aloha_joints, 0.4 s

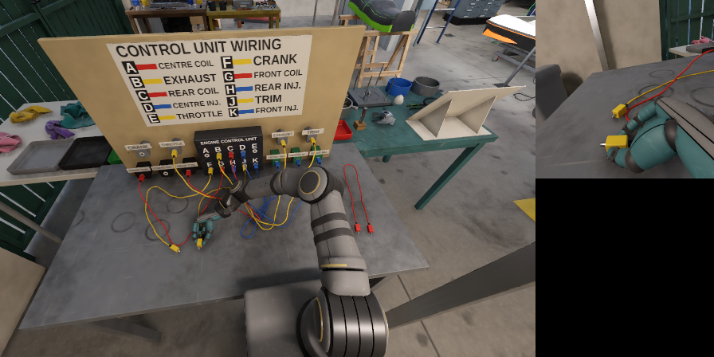R joints 10 75 46 83 21 51 -53, 364 327 18, -77 28 -57, 34 94 0, 5, tips 13 27 104, 13 51 105, 5 37 55. Torso joints 587. Base. Head -8 49. Camera 18 148 706, 65 -9 -75, -14 -99 0
[0.174, 1.312, 0.796, 1.442, 0.364, 0.892, -0.929, 0.06, 0.013, 0.027, 0.104, 0.013, 0.051, 0.105, 0.005, 0.037, 0.055, 0.587, 0.000, 0.000, 0.000, -0.141, 0.855]

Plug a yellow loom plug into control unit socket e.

[0.379, 1.041, 0.922, 1.702, 0.497, 0.777, -0.833, 0.00, 0.013, 0.033, 0.102, 0.014, 0.045, 0.103, 0.005, 0.037, 0.055, 0.587, 0.000, 0.000, 0.000, -0.142, 0.855]
